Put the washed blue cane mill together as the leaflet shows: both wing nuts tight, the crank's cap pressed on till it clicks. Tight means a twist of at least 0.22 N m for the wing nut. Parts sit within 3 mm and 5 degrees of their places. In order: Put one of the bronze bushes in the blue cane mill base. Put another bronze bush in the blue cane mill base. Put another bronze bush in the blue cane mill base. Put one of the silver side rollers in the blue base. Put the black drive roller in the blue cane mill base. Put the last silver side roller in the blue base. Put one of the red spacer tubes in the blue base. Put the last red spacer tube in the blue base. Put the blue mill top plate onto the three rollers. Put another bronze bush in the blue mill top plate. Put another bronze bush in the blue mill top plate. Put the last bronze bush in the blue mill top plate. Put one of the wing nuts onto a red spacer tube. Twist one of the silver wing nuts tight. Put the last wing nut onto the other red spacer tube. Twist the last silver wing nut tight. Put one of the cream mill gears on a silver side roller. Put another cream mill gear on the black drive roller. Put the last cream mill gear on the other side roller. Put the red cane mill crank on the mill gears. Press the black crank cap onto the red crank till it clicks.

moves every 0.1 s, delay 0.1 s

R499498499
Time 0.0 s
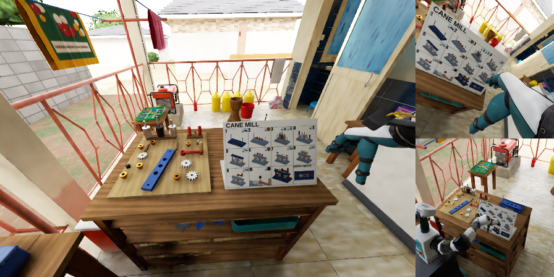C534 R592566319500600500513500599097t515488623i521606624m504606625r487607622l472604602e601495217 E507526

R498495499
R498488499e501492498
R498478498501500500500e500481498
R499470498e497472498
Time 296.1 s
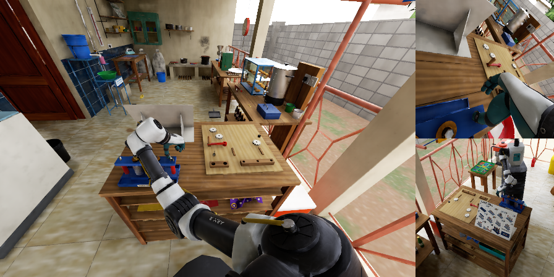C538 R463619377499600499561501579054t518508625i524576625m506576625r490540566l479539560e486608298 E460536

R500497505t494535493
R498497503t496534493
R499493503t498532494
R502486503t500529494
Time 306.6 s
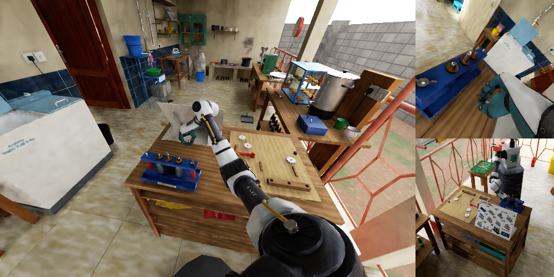C538 R477617392499600500400499497009t515534624i523555625m506559625r490544556l478542550e528598326 E460536

hold
R487495493500498500500
R473491488500496501500
R457487482500494501500
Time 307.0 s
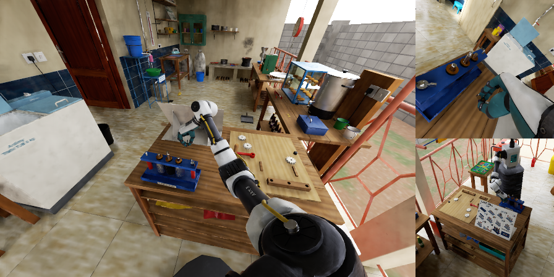C538 R474617391498600500400498496009t515534624i523555625m506559625r490544556l478542550e526598326 E460536

R450486479501494500500
R446486477501493500500t499512496i499496499
R445486477500491500500
R445487477500490500500
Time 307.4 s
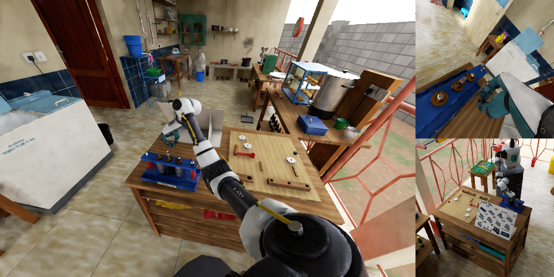C538 R455612384498600500401498487009t515534624i523555625m506559625r490544556l478542550e511597324 E460536

R446488477500491500500
R450491478501492500500
R457495481501493500500
R471502487500495501500
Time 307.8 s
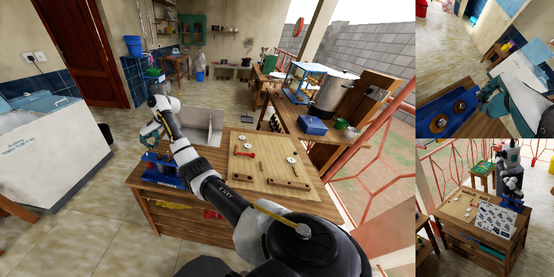C538 R434609375498600500403498475009t515534624i523555625m506559625r490544556l478542550e494590320 E460536

R485507493500497501500
R496506497
hold
hold
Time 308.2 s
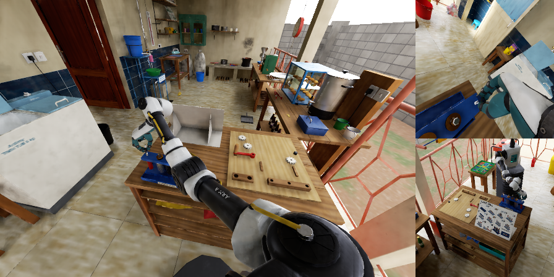C538 R429611373498600500404498471009t515534624i523555625m506559625r490544556l478542550e488588318 E460536

hold
hold
R499502499499500500500
R498506499
R499508499499500499500
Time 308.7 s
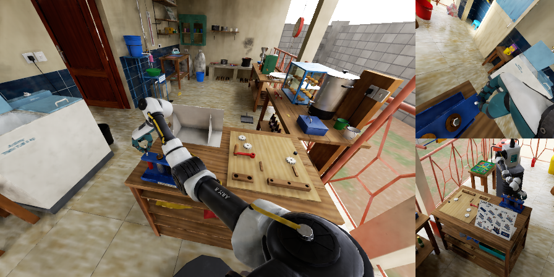C538 R428612373497600499404497471009t515534624i523555625m506559625r490544556l478542550e488588318 E460536

R499508498
R500507498500500500500
R500506498
R500506499
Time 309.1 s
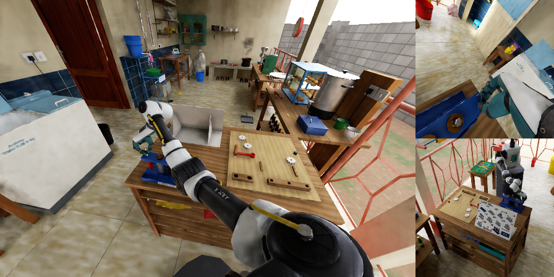C538 R428616373498600498404498471009t515534624i523555625m506559625r490544556l478542550e488588318 E460536

R499506499
hold
Rt501513496
hold
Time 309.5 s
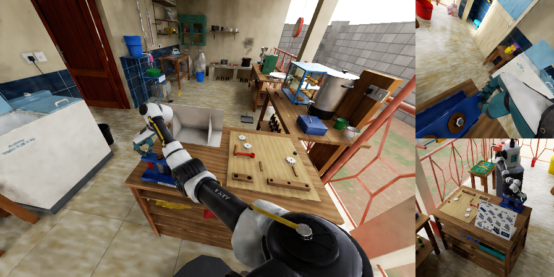C538 R428618374498600499404497471009t515533624i523555625m506559625r490544556l478542550e488589318 E460536

hold
R499501499500516500500
R499501499499531500500
R500501498499540500500
R500501499499541499500
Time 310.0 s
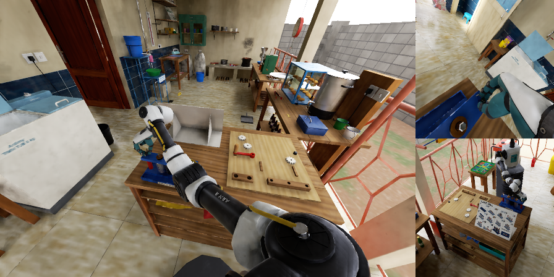C538 R428618374498600499401497490009t515533624i523555625m506558625r490544556l478542550e489595315 E460536

R499501499499541499500
R500500499499539499500t501510497i500498499m500494498
R500500498500526499500t500503499i500499500m500498499
Rt500499500i500501500m500501500
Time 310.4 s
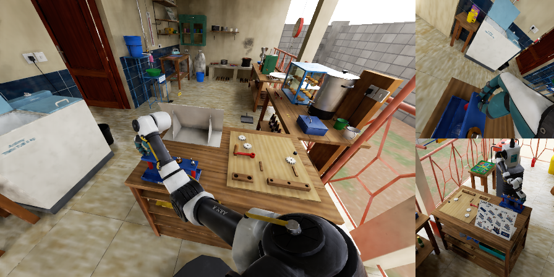C538 R428618374497600498410498543009t514534624i523555625m506559625r490544556l478542550e487604305 E460536

Rt501497500i500504500m500503500
Rt501495500i500506500m500505500
Rt501484500i500517500m500516500r500498503l501498503
Rt500487500i500520500m500514500r500499503l500499503
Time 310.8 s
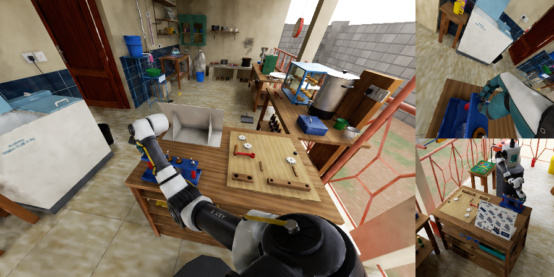C538 R428618373498600499414499551015t515530624i523558625m507562625r490544556l478542550e486605302 E460536

Rt500491500i500514500r500499505l501498506
Rt500498500m500502500r500499503l500499503
Rr500497504l501498504
Rr500498504l501499503
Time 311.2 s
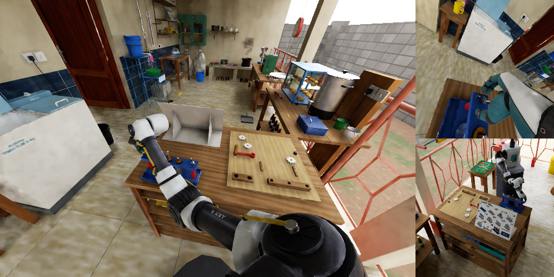C538 R428618373498600499414499551043t514518624i524576625m507576625r490542561l478540556e486605302 E460536

hold
Rr500500502l500500502
Rr500500502
hold
hold
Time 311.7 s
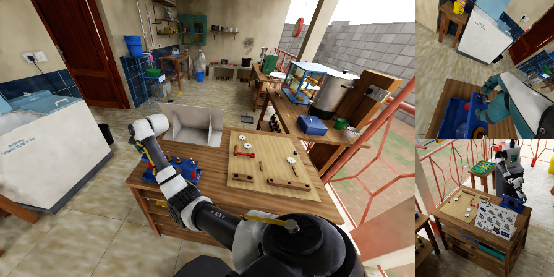C538 R428618373498600499414499551043t515518624i524576625m507575625r490540566l478539559e486605302 E460536

R491497498501508499500
R482495498501514498500
R477495499501515498500
R479496503501511499500
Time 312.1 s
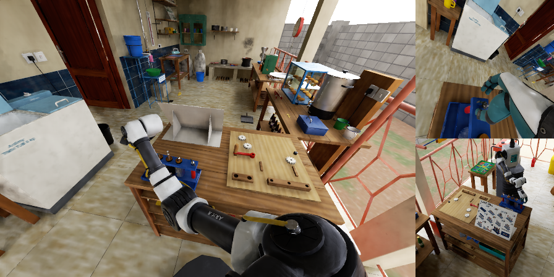C538 R424618373500600499421500561043t515518624i524576625m507575625r490540566l478539559e483604300 E460536

R485498509501509500500
R489498514501508500500t502503500
R496498518501509500500
R503498520501509500500t501506499
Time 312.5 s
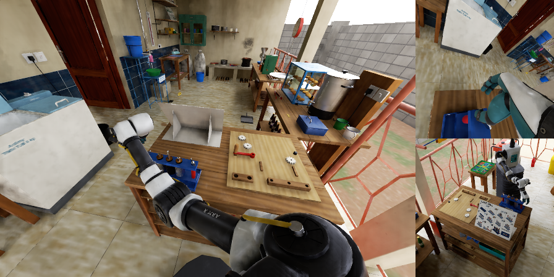C538 R418617378500600500429500571047t515514625i524576625m507575625r490540566l478539559e478598301 E460536

R511498517500509500500t500507499
R516498513500508500500t498507499
R520498505501508500500t497505500
R522499499501508500500t496503500
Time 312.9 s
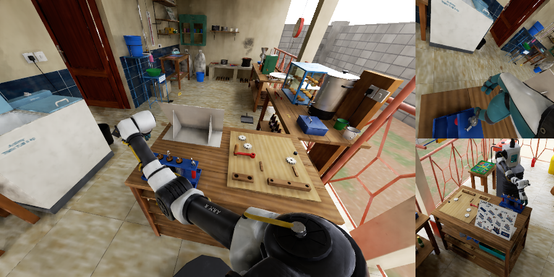C538 R422617384500600500438500579040t519521624i524576625m507575625r490540566l478539559e479596304 E460536

R520500490500508500500t495500500
R515500485500509500500t495496500
R507499480500508500500t496494501
R499499479500508500500t498492501
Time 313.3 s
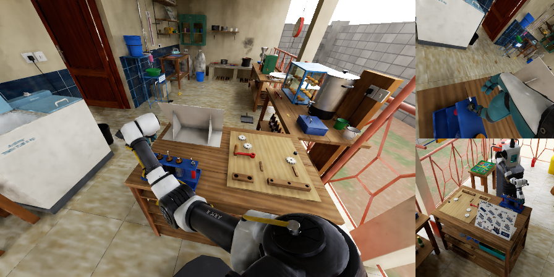C538 R429617381500600500449499586036t514525623i524576625m507575625r490540566l478539559e481602300 E460536

R491499482500508499500t499492501
R485499487500509499500t501493500
R482498495500509500500t502495500
R482498502500508500500t504497500
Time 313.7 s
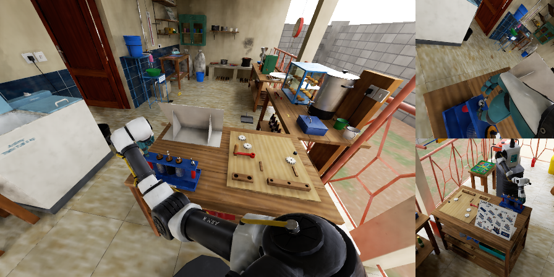C538 R426618376501600500459500591044t510517624i524576625m507575625r490540566l478539559e478603295 E460536

R485498510500508500500t505499501
R490498515500508500500t506501501
R497498518t506503500
R504498518t505506500
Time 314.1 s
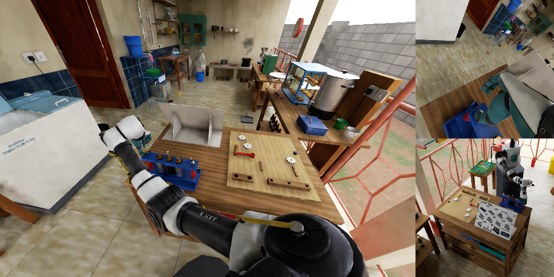C538 R421618380501600499469501595050t514511625i524576625m507575625r490540566l478539559e474597297 E460536

R511498514t503508500
R516498510t501509500
R519498503t498509499
R520498496t496507499
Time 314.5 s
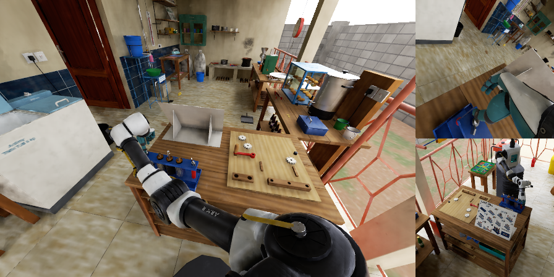C538 R425618385500600500469500595045t521516625i524576625m507575625r490540566l478539559e477595301 E460536

R518499489t493505499
R513499483t492501500
R505500479500500499500t491497500
R497500478t493494500
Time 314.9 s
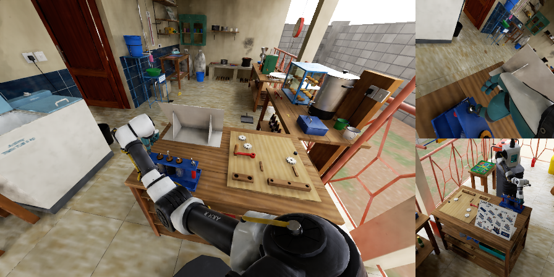C538 R431617381500600500470500595034t516527623i524576625m507575625r490540566l478539559e479601298 E460536

R488500482500500500500t496492501
R483499487t499492501
R481499495t502492501
R481498503t504494501
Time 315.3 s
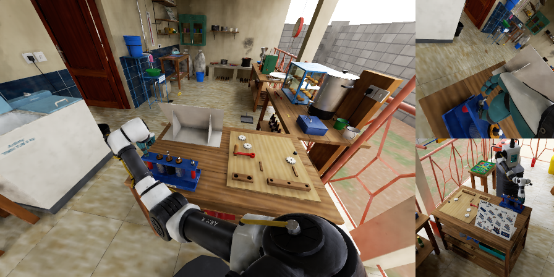C538 R426618376500600500470500595041t509520624i524576625m507575625r490540566l478539559e477602294 E460536

R485498510t506496501
R489498515t507500500
R498498517t507503500
R505498518t506506500
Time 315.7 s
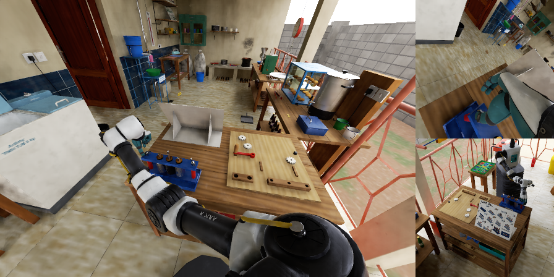C538 R421618381500600500470500595050t513511625i524576625m507575625r490540566l478539559e474597297 E460536

R512498514t503508500
R517498509t501509500
R520498501t498509499
R520498494t496507499
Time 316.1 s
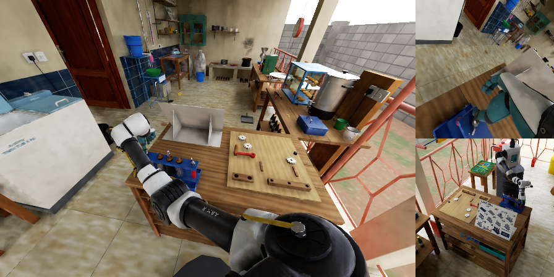C538 R426618385500600500470500595045t521516625i524576625m507575625r490540566l478539559e477596301 E460536

R517499487t493505499
R512499482t491500500
R504500479t490495501
R498501480t492492501
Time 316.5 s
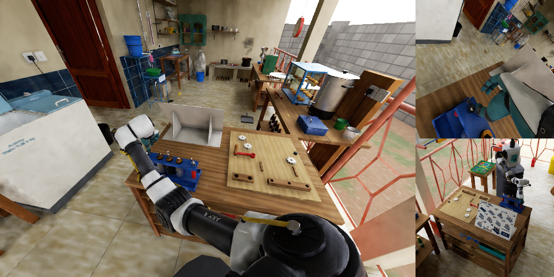C538 R431617381500600500470499596033t517528623i524576625m507575625r490540566l478539559e479601298 E460536

R495500485t496490501
R497499492t499491501
Rt501492501
Rt503494501
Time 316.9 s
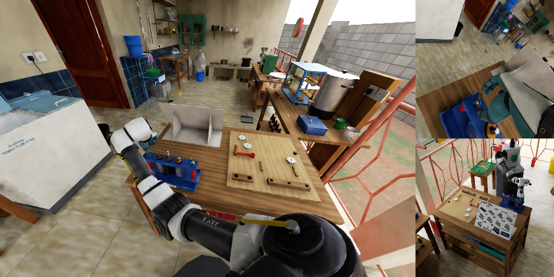C538 R429618377500600500470500595042t510519624i524576625m507575625r490540566l478539559e478603294 E460536

Rt504496500
Rt505498500
Rt505499500
Rt505500500
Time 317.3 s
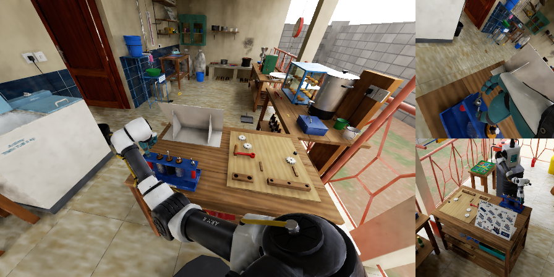C538 R429618377500600500470500595046t512515624i524576625m507575625r490540566l478539559e478603294 E460536

Rt505501500
hold
Rt504502500
hold
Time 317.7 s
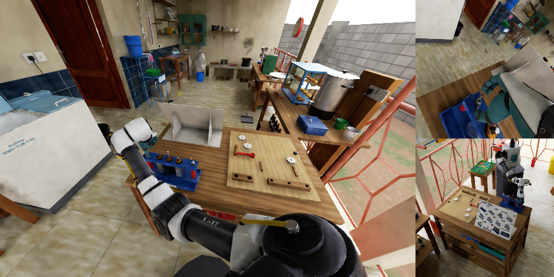C538 R429618377500600500470500595045t515515624i524576625m507575625r490540566l478539559e478603294 E460536

Rt502503500
hold
R498498498t502504500
R491498496
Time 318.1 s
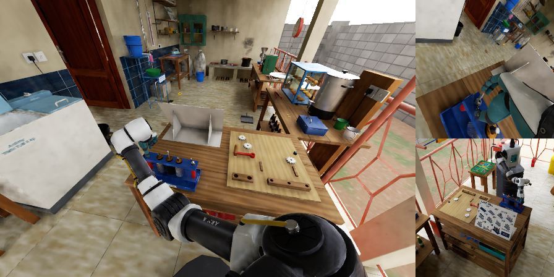C538 R429618377500600500470500595045t516516624i524576625m507575625r490540566l478539559e478603294 E460536

R484498495
R481498499
R482498505t502503500
R487498512
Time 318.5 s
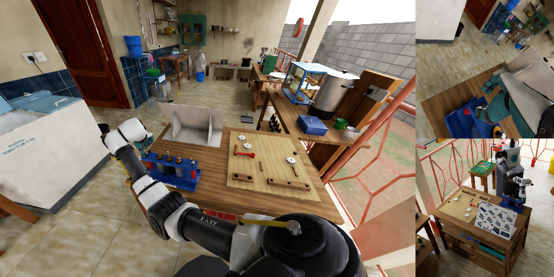C538 R424618377500600500470500595043t515518624i524576625m507575625r490540566l478539559e475601294 E460536

R493498516
R501498518
R506498516t500504500
R505498510
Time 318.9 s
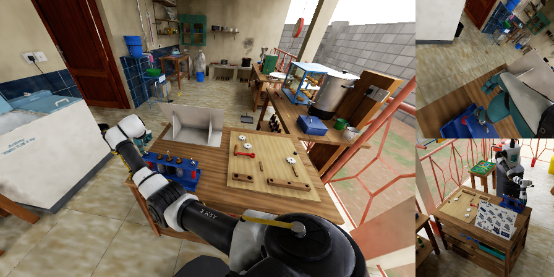C538 R422618383500600500470500595044t518517625i524576625m507575625r490540566l478539559e475595299 E460536

Rt498504500
Rt497503499
hold
Rt496502499
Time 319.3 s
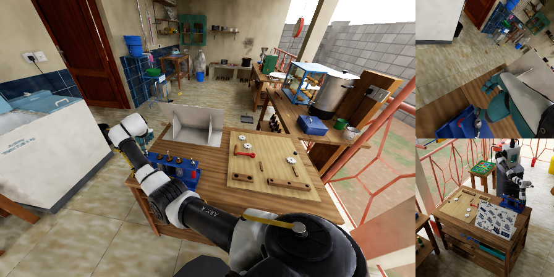C538 R423618385500600500470500595041t518520625i524576625m507575625r490540566l478539559e476595301 E460536

R501498499t496501500
hold
Rt496500500
hold
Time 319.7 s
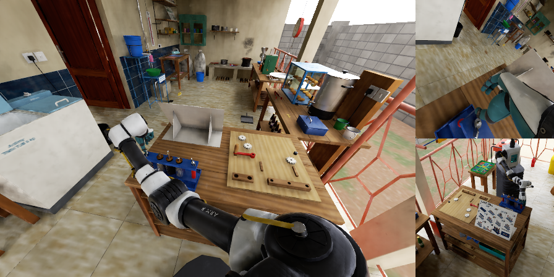C538 R423618385500600500470500595041t516520624i524576625m507575625r490540566l478539559e476595301 E460536

hold
hold
Rt497499500
R503498499
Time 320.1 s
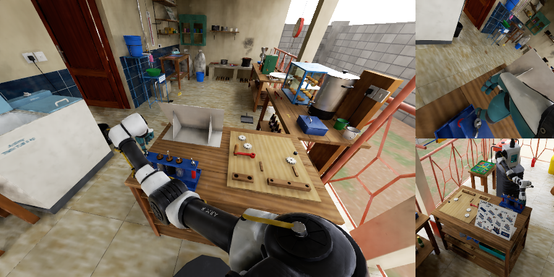C538 R423618385500600500470500595041t515520624i524576625m507575625r490540566l478539559e476595301 E460536

R510498502
R516498501
R519498497t498498499
R518499490
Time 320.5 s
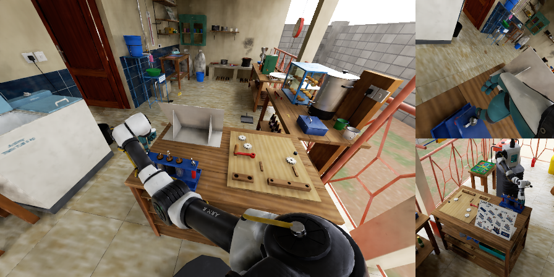C538 R427618385500600500470500595041t515520625i524576625m507575625r490540566l478539559e477596301 E460536

R513500485
R506500481t497495500
R498499480t498495501
R492499481t500494501
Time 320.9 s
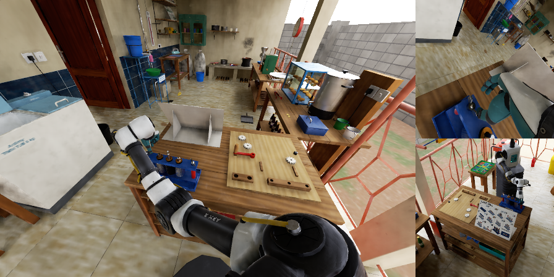C538 R431618380500600500470500595040t512520623i524576625m507575625r490540566l478539559e479602297 E460536

R486499485
R483498491t503496501
R481498498t504498501
R483498504
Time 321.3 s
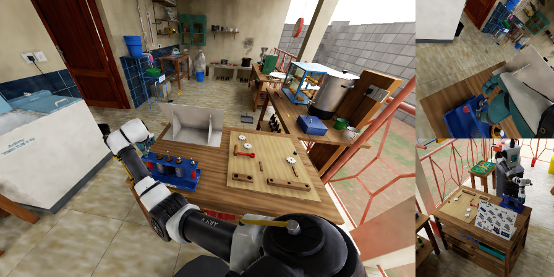C538 R426618376500600500470500595046t511515624i524576625m507575625r490540566l478539559e476602294 E460536

R486498508t506501500
R490498510t507504500
R494498511t508508500
R497498512t510512500
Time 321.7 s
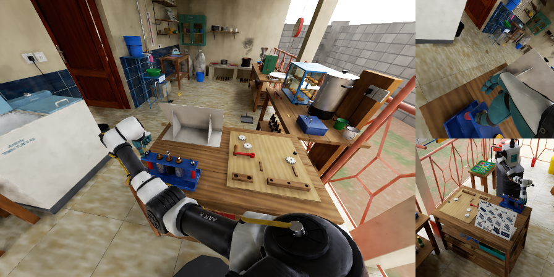C538 R421618379501600500469501595054t510507624i524576625m507575625r490540566l478539559e474597297 E460536

R500498512t510517500
R502498512t510521499
R503498512t508526499
R503498511t506530498
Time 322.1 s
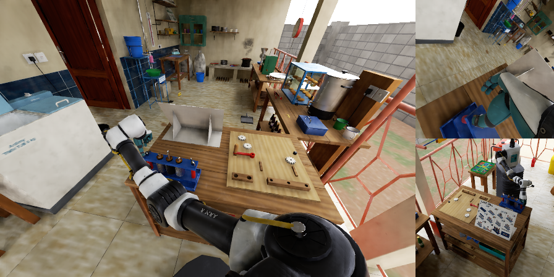C538 R422618383501600499469501595060t516500624i524576625m507575625r490540566l478539559e474595300 E460536

Rt504535497
Rt502538496
Rt501541495
Rt500544493
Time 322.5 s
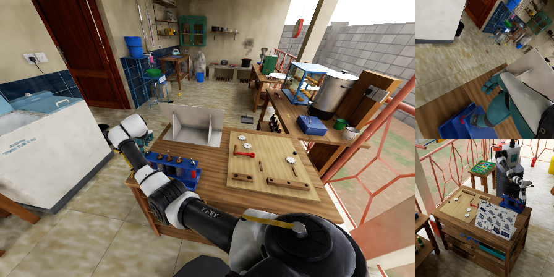C538 R422618384501600499469501595060t520501624i524576625m507575625r490540566l478539559e475595302 E460536

R500497508t499546492
Rt499546491
Rt498545491
hold
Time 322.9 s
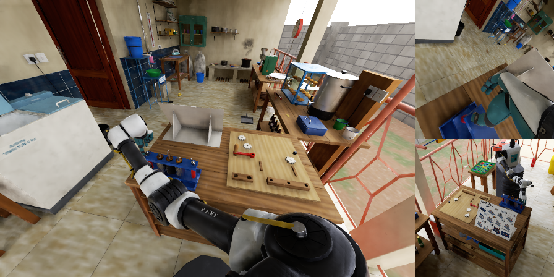C538 R422618384501600498469502595056t518505624i524576625m507575625r490540566l478539559e475595302 E460536

Rt498544490
Rt498544490
Rt497545490
hold
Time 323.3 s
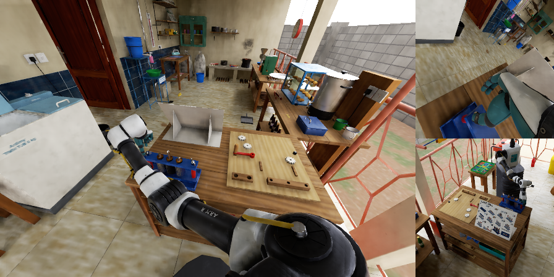C538 R422619383500600498470502595054t517506624i524576625m507575625r490540566l478539559e475595302 E460536

R501497511t496537492i500507500m500508500
R500497508i500508500
R498497504t496536493
R497497501
R497496499t498534494
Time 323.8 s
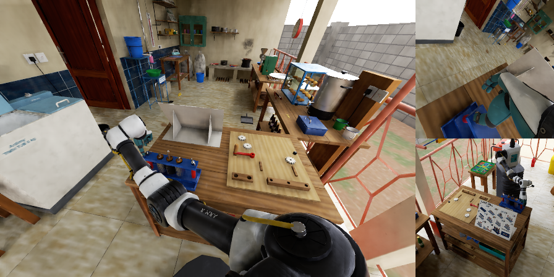C538 R421619382500600499470501595060t514508624i524583625m507582625r490540566l478539559e475595301 E460536

R498491500t500532494
R499484503t502529495
R499477505t504526495
R500473506t504524496m500501500
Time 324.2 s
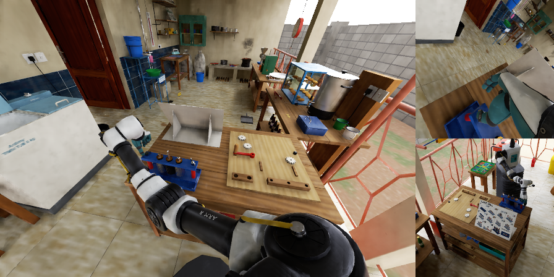C538 R421618380501600499470501595055t510514624i524583625m507583625r490540566l478539559e474596298 E460536

R510477508t503519498i500505500m500505500
R524490507500501499500t502487502
R539495508500503500500t502474504
R549497511500504500500t501475502
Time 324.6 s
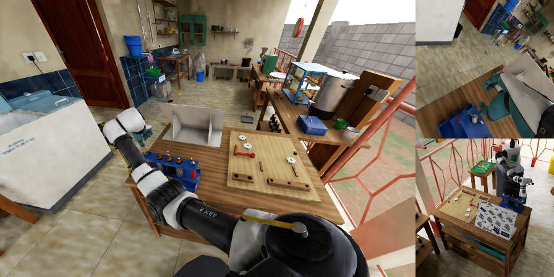C538 R425611382500600500470500596042t514531622i524587625m507587625r490540566l478539559e475594300 E460536

R555500514500504500500
R557501515500505500500t500493500
R557503515500505500500
R557503515500505499500
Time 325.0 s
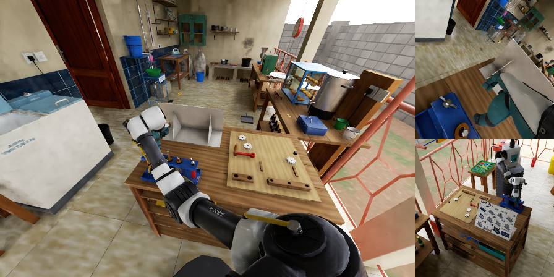C538 R445611388500600500476500597067t514506624i524588625m507588625r490540566l478539559e486603304 E460536

R557503515500504499500
R557503515500504500500
R557503515500504500500
R557504515500505500500
